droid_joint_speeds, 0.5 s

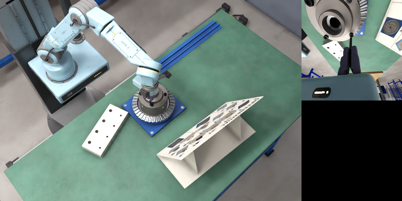R joints -31 33 -22 82 -148 -78 -69, 598 155 193, 4 -4 -100, 99 16 3, 5. Torso joints 490. Base. Camera 1176 -290 1453, -39 30 -87, 66 75 -4

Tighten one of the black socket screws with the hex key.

[0.00, -0.01, 0.00, 0.02, -0.01, 0.01, 0.00, 1.00, 0.000, 0.000, 0.000, 0.000]
